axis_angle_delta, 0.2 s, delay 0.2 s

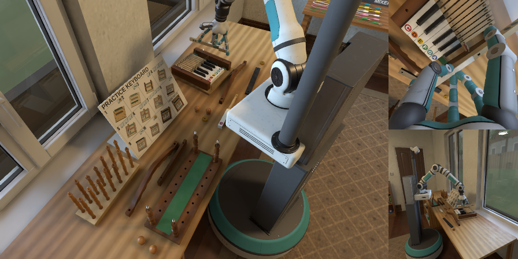R 617 -236 185, 8 3 -100, 18 -98 -1, 6, tips 0 -12 146, 89 -29 145, 6 9 146, -6 9 146, -90 -29 145. Base. Camera -196 768 1017, 44 -45 -77, -71 -70 0

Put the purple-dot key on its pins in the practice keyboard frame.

position: 0.2 -0.2 -7.6; rotation: -0.05 -0.23 -0.97 2.6; gripper: 1.2; thumb: 0.0 2.7 -2.0; index: 0.0 0.0 0.0; middle: -1.0 -2.3 -1.7; ring: 1.0 -2.0 -1.5; little: 0.0 0.0 0.0
